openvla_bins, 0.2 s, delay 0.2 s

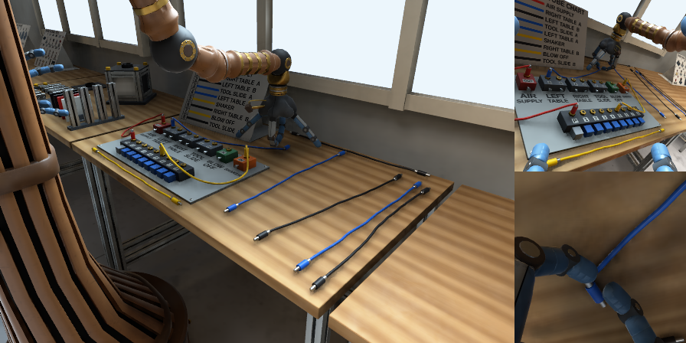R 70 -99 1291, 0 90 44, 33 -41 85, 15, tips 0 -17 163, 146 0 157, 0 18 163, -146 0 158. L -662 -279 1169, 98 -10 17, 4 -71 -70, 195, tips 0 110 179, 110 0 179, 0 -109 179, -109 0 179. Camera 505, 0 -90 -44

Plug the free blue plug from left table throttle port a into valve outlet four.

130 131 129 128 128 128 20 128 128 128 128 128 128 128 128 128 128 128 128 128 128 128 128 128 128 255 128 128 128 128 128 128 128 128 128 128 128 128
